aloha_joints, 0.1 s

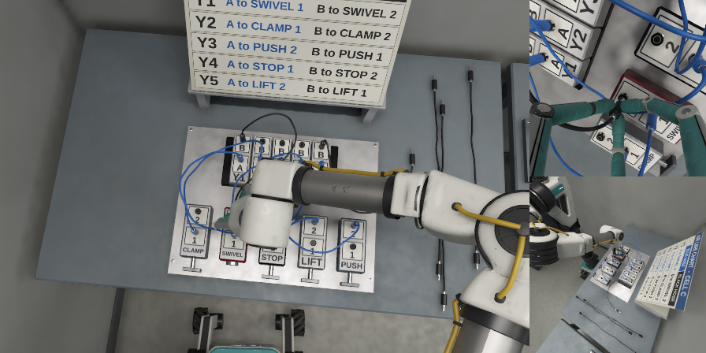R joints 101 28 -124 107 -102 45 91, 479 3 81, 21 23 -95, -97 15 -18, 8, tips 0 -11 199, 8 6 198, -9 6 198. Torso joints 431. Base. Camera 310 -67 1083, 24 1 -97, 2 -100 -1
[1.766, 0.491, -2.158, 1.871, -1.773, 0.782, 1.589, 0.04, 0.000, -0.011, 0.199, 0.008, 0.006, 0.198, -0.009, 0.006, 0.198, 0.431, 0.000, 0.000, 0.000]

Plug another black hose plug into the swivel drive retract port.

[1.759, 0.487, -2.158, 1.865, -1.778, 0.780, 1.592, 0.00, 0.000, -0.001, 0.195, -0.003, -0.002, 0.194, 0.003, -0.002, 0.194, 0.431, 0.000, 0.000, 0.000]
